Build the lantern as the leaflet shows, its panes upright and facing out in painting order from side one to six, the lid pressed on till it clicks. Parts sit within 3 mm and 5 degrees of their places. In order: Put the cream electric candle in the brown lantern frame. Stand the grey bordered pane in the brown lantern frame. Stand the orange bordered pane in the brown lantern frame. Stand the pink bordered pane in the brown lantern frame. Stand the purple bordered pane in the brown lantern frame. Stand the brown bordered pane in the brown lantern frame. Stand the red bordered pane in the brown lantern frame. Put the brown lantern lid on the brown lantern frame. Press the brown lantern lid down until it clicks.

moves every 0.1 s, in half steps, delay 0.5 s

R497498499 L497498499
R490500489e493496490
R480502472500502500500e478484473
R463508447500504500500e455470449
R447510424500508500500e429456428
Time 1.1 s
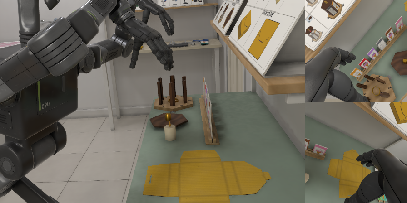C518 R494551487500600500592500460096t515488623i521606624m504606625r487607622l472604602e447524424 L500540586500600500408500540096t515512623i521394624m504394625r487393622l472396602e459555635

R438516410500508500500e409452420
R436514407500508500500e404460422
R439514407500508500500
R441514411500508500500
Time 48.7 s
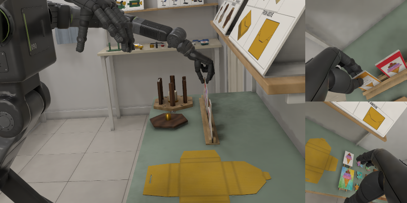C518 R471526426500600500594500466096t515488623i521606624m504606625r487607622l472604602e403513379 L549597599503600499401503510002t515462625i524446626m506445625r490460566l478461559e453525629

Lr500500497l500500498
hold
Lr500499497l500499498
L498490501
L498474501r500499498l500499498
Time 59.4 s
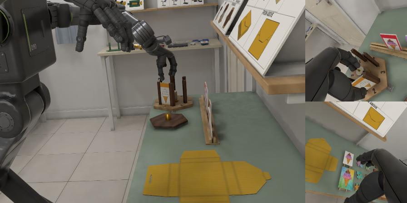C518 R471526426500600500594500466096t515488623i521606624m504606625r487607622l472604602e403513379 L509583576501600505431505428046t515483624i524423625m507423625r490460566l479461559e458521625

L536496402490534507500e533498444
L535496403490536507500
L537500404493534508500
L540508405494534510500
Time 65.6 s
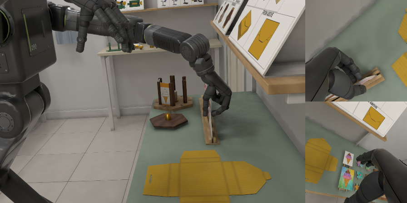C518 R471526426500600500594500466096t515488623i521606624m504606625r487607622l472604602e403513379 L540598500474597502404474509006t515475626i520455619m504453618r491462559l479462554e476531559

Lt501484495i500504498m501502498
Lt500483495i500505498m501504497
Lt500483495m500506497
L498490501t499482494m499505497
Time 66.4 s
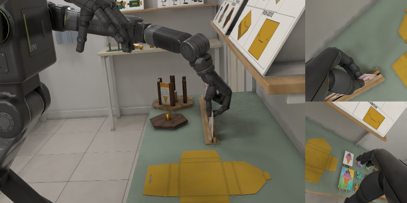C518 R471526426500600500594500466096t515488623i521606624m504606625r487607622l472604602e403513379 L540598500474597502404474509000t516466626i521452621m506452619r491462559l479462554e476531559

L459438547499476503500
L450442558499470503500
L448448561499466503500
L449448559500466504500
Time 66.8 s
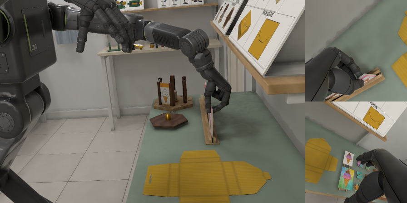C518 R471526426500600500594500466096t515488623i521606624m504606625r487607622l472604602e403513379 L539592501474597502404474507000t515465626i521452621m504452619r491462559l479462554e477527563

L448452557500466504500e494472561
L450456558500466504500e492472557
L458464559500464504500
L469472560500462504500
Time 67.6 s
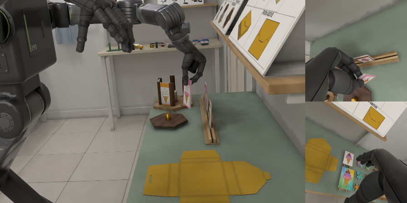C518 R471526426500600500594500466096t515488623i521606624m504606625r487607622l472604602e403513379 L522574521473596490409472469000t515465626i521452621m504452619r491462559l479462554e476517589

L486488558498462501500
L484490559498462501500
L486488558501460502500e485492534
L488488557501460502500
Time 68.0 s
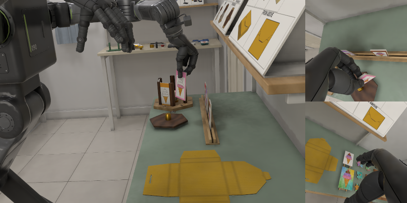C518 R471526426500600500594500466096t515488623i521606624m504606625r487607622l472604602e403513379 L520570531476596483421471446000t515465626i521452621m504452619r491462559l479462554e475516596

L491486558501460502500
L488488557500462500500
L487488560500460500500e483490533
L484488559500460500500e480478537
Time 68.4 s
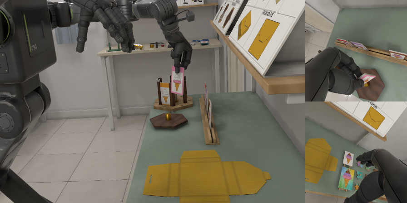C518 R471526426500600500594500466096t515488623i521606624m504606625r487607622l472604602e403513379 L518569541481595477437470429000t515465626i521452621m504452619r491462559l479462554e472516604

L484488559498460501500e482476531
L486488558498462501500e480480532
L491490558499462503500e482478527
L496494560501462502500e480478528
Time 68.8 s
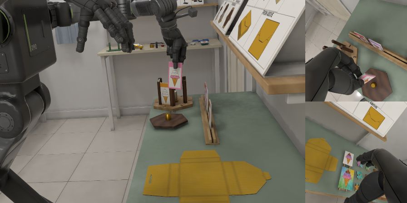C518 R471526426500600500594500466096t515488623i521606624m504606625r487607622l472604602e403513379 L516566552487595473457470415000t515465626i521452621m504452619r491462559l479462554e469515610

L502500559500462500500
L507502559500460500500
L509506558500460500500
L510504557500460500500
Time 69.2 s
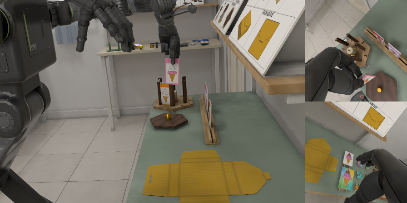C518 R471526426500600500594500466096t515488623i521606624m504606625r487607622l472604602e403513379 L514565562494595469481469407000t515465626i521452621m504452618r491462559l479462554e465511616

L510504557500462500500
L510502557500462500500
L508502556502462499500
L506502548502468499500
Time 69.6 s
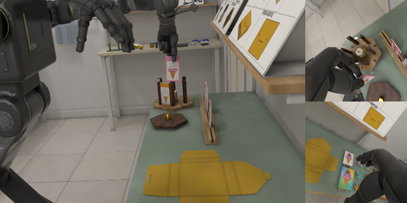C518 R471526426500600500594500466096t515488623i521606624m504606625r487607622l472604602e402513379 L516565573502595469505469405000t515465626i521452621m504452618r491462559l479462554e462510620

L502502537500476500500
L500500522500484500500
L499500512
hold
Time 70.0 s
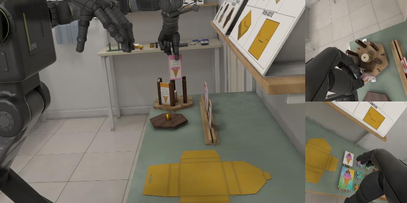C518 R471526426500600500594500466096t515488623i521606624m504606625r487607622l472604602e402513379 L518566584510595470529469409000t515465626i521452621m504452618r491462559l479462554e460511623

hold
hold
hold
hold
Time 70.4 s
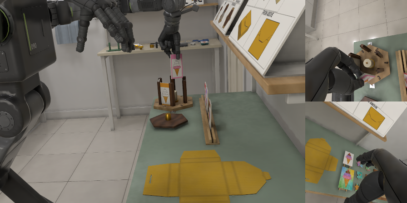C518 R471526426500600500594500466096t515488623i521606624m504606625r487607622l472604602e402513379 L519566589513595472540469414000t515465626i521452621m504452618r491462559l479462554e459511624

L499498498
hold
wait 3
L498500501502502499500
L498502501506504499500
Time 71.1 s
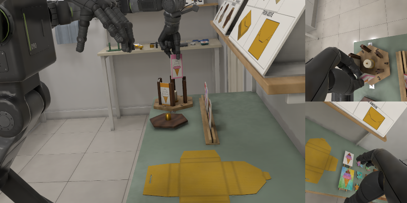C518 R471526426500600500594500466096t515488623i521606624m504606625r487607622l472604602e403513379 L519567589513595472540469413000t515465626i521452621m504452618r491462559l479462554e459512624

L498504501508506498500
L498504501510504497500
L498504501509504496500
L498504501509504496500
L500506500507504496500
L501504502506504499500e505494496
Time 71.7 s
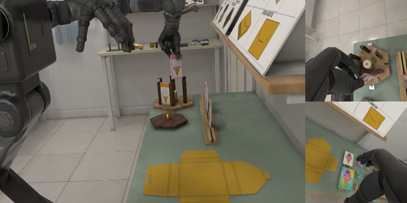C518 R471526426500600500594500466096t515488623i521606624m504606625r487607622l472604602e403513379 L519567589513596475538472412000t515465626i521452621m504452618r491462559l479462554e459512624

L501504502504504500500
L499500503504502498500
hold
hold
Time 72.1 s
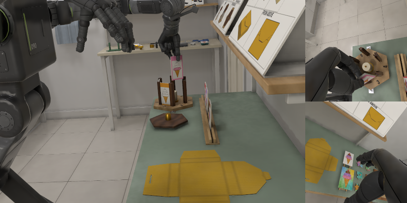C518 R471526426500600500594500466096t515488623i521606624m504606625r487607622l472604602e403513379 L519568589515597480535476409000t515465626i521452621m504452618r491462559l479462554e460512623

hold
L498502501
L496504500
L496504500
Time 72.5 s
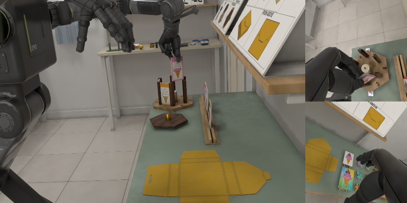C518 R471526426500600500594500466096t515488623i521606624m504606625r487607622l472604602e403513379 L519569590516597482533478408000t515465626i521452621m504452618r491462559l479462554e460511623

L498504501
L499504503
L499506503
L498506501
L498506501
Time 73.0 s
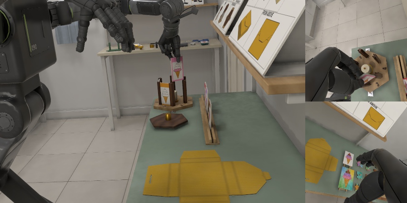C518 R471526426500600500594500466096t515488623i521606624m504606625r487607622l472604602e403513379 L519570590516597482533478408000t515465626i521452621m504452618r491462559l479462554e460511623

L499508498
L497508499
L497506499
hold
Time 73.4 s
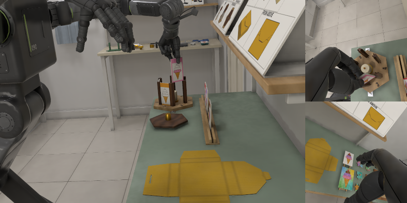C518 R471526426500600500594500466096t515488623i521606624m504606625r487607622l472604602e403513379 L519571590516597482533478408000t515465626i521452621m504452618r491462559l479462554e460512623

hold
hold
L501504502
L501510502501500502500
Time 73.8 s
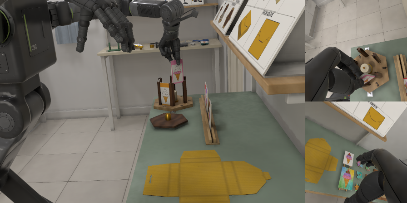C518 R471526426500600500594500466096t515488623i521606624m504606625r487607622l472604602e403513379 L519573589515597482533478408000t515465626i521452621m504452618r491462559l479462554e460513623

L501518502
L500522500
L498530501
L498534501
L499536503
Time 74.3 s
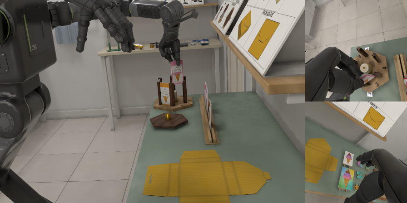C518 R471526426500600500594500466096t515488623i521606624m504606625r487607622l472604602e403513379 L519574590515597482533478408000t515465626i521452621m504452618r491462559l479462554e460513623

L499534503
L499536503
L501536502
L501536502e504512494
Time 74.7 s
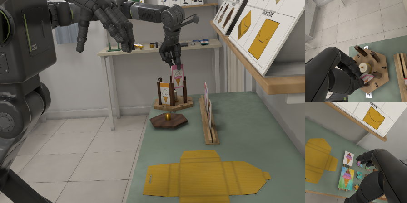C518 R471526426500600500594500466096t515488623i521606624m504606625r487607622l472604602e403513379 L519579590515597483533479408000t515465626i521452621m504452618r491462559l479462554e460516622

L501532502e504508494
L501528502
L498528501
L498526501
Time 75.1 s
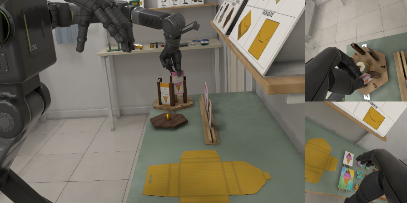C518 R471526426500600500594500466096t515488623i521606624m504606625r487607622l472604602e403513379 L519586590515597482533478408000t515465626i521452621m504452618r491462559l479462554e461519622

L498520501
L498514501
L498510501
L500506500
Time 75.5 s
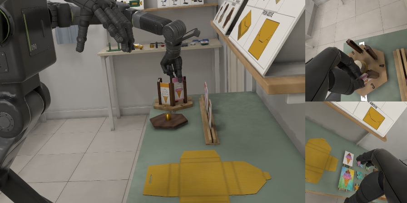C518 R471526426500600500594500466096t515488623i521606624m504606625r487607622l472604602e403513379 L520592590515597483533479408000t515465626i521452621m504452618r491462559l479462554e461521621

L500502500
hold
hold
Lt500506500i500501500m500501500
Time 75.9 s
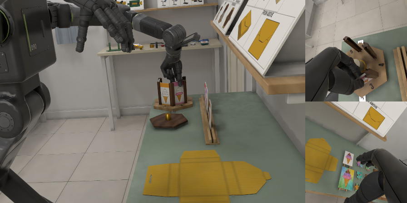C518 R471526426500600500594500466096t515488623i521606624m504606625r487607622l472604602e403513379 L519596590515597483533479408000t515465626i521452621m504452618r491462559l479462554e461522620

Lt501506500i500501500m500501500
Lt502505499i500501500m500499500
Lt502507500m500499500
Lt499509500i500500499
Lt497511500
Lt497511500
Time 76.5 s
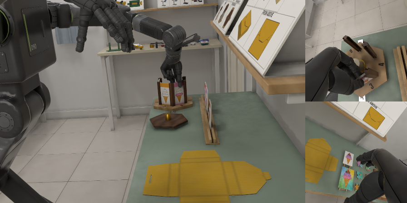C518 R471526426500600500594500466096t515488623i521606624m504606625r487607622l472604602e403513379 L519596590515597483533479408000t515468626i521452621m504453618r491462559l479462554e461523620

Lt497509500i500501500
Li500501500
Lt499502500
hold
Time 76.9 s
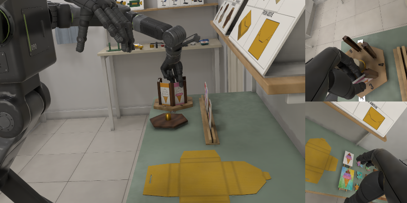C518 R471526426500600500594500466096t515488623i521606624m504606625r487607622l472604602e403513379 L519596590515597483533479408010t516476625i521451621m504452618r491462559l479462554e462523620

hold
L496498506
L494494510
L493480512
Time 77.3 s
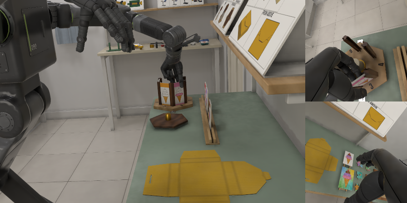C518 R471526426500600500594500466096t515488623i521606624m504606625r487607622l472604602e403513379 L519596590515597483533479408020t513486625i521451621m504452618r491462559l479462554e462523620

L495464509t500498499
L498444505500502500500t500497499
L497436499500504500500
L504448489499516498500t500498500
L509474482499528498500t500498500e504482498
L514490478499536498500
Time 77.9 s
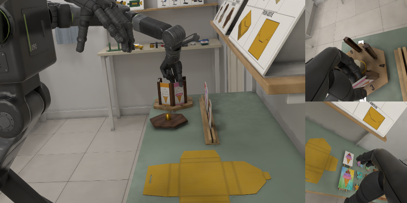C518 R471526426500600500594500466096t515488623i521606624m504606625r487607622l472604602e403513379 L519594591515597483533478408020t513486625i521452621m504452618r491462559l479462554e460521622

L514496478497536499500
L514496478497538499500
L516498479499538498500
L515496477499538498500
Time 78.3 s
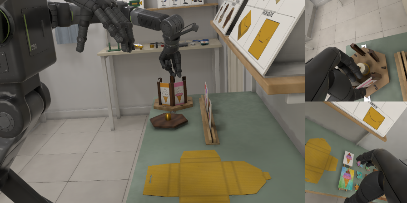C518 R471526426500600500594500466096t515488623i521606624m504606625r487607622l472604602e403513379 L519584590514597481527478406016t513483624i521452621m504452618r491462559l479462554e460517623

L515496477499538498500
L515496477499538498500
L515498477499538498500
L515498477499538498500e503496496
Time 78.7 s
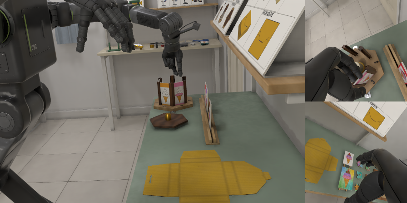C518 R471526426500600500594500466096t515488623i521606624m504606625r487607622l472604602e403513379 L522584586510597477504477403015t513482624i521452621m504452618r491462559l479462554e460516623

L515498477498538496500e500492500
L515496477498538496500
L514498478497538499500
L515496477497536499500
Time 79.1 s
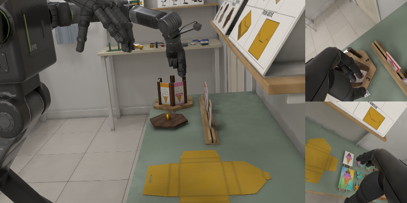C518 R471526426500600500594500466096t515488623i521606624m504606625r487607622l472604602e403513379 L525583581505597475479477405015t513482624i521452621m504452618r491462559l479462554e461516622

L515496477499536498500
L515498477498538496500
L516500479499538498500
L518502482499538498500
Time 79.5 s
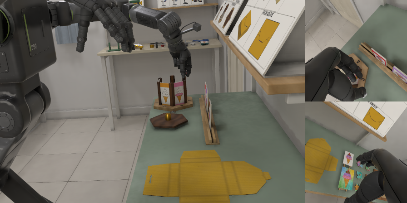C518 R471526426500600500594500466096t515488623i521606624m504606625r487607622l472604602e403513379 L527583577499597474456476413015t513482624i521452621m504452618r491462559l479462554e461515622

L521504483500538500500
L521506483500538500500e508500489
L521506483500538500500e508498489
L521506483499538498500
